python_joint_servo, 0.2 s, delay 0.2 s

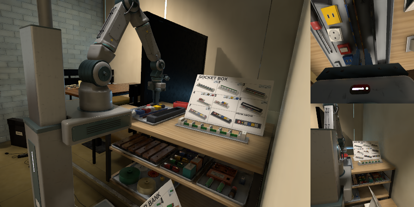R joints -8 24 -14 127 11 30 -11, 452 -26 89, 0 -1 -100, -5 -100 1, 12. Torso joints 596. Base. Camera -367 -729 323, 74 64 -22, 66 -75 5
arm.servo_j([-0.143, 0.428, -0.239, 2.213, 0.186, 0.518, -0.187])
arm.gripper.move(0.012)
torso.move(0.596)
base.move(0.000, 0.000, 0.000)

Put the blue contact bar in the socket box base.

arm.servo_j([-0.165, 0.521, -0.200, 2.225, 0.249, 0.416, -0.286])
